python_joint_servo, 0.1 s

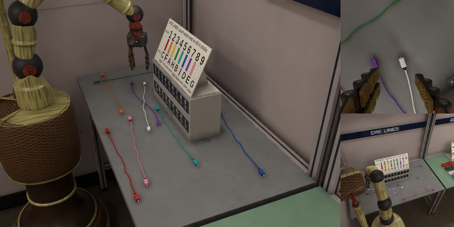R joints -4 8 22 103 9 44 -60, 559 68 973, 6 12 -99, 84 -54 -2, 60. Torso joints 169. Base. Camera 76 -1594 1737, 31 80 -52, 93 -38 -3
arm.servo_j([-0.068, 0.134, 0.376, 1.794, 0.162, 0.775, -1.039])
arm.gripper.move(0.060)
torso.move(0.169)
base.move(0.000, 0.000, 0.000)

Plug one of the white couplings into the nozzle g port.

arm.servo_j([-0.039, 0.190, 0.386, 1.737, 0.229, 0.778, -1.343])
arm.gripper.move(0.024)
